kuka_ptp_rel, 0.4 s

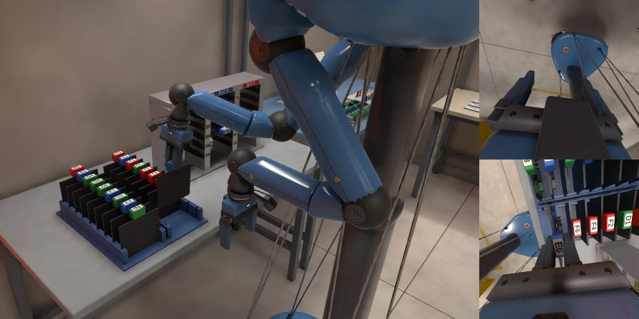R joints -45 29 85 5 -106 137, 454 183 216, 4 16 -99, 100 0 4, 20. L joints 0 -49 140 0 -92 0, 151 216 124, 0 0 -100, 0 -100 0, 94. Torso joints 806. Base. Camera -376 886 792, 56 -70 -45, -76 -64 5

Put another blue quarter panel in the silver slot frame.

R: PTP_REL {A1 -1.03, A2 -16.06, A3 27.50, A4 -3.36, A5 2.48, A6 -4.71}
R: GRIP(0.5)
L: PTP_REL {A1 0.48, A2 0.11, A3 -0.08, A4 0.03, A5 -0.05, A6 -0.48}
